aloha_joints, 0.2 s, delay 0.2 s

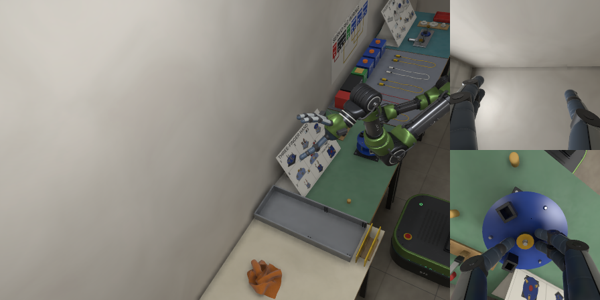R joints -39 13 68 -39 -85 -83, 476 11 915, -1 1 -100, -60 80 1, 32, tips 0 -25 146, 12 24 146, -12 24 147. L joints 57 58 107 -4 -107 -7, 451 812 1694, 55 83 12, -4 18 -98, 126, tips 0 75 145, 12 -74 147, -12 -74 146. Torso joints 844. Base. Camera 32 1551 2592, 50 -48 -72, -81 -55 -20
[1.004, 1.005, 1.873, -0.075, -1.872, -0.130, 1.00, 0.000, 0.075, 0.145, 0.012, -0.074, 0.147, -0.012, -0.074, 0.146, -0.677, 0.227, 1.195, -0.687, -1.478, -1.447, 0.25, 0.000, -0.025, 0.146, 0.012, 0.024, 0.146, -0.012, 0.024, 0.147, 0.844, 0.000, 0.000, 0.000]

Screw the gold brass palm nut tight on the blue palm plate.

[1.003, 1.005, 1.871, -0.075, -1.871, -0.129, 1.00, 0.000, 0.075, 0.145, 0.012, -0.074, 0.147, -0.012, -0.075, 0.146, -0.607, 0.055, 1.407, -0.434, -0.879, -2.433, 0.26, 0.000, -0.025, 0.146, 0.012, 0.024, 0.147, -0.012, 0.024, 0.146, 0.843, 0.000, 0.000, 0.000]
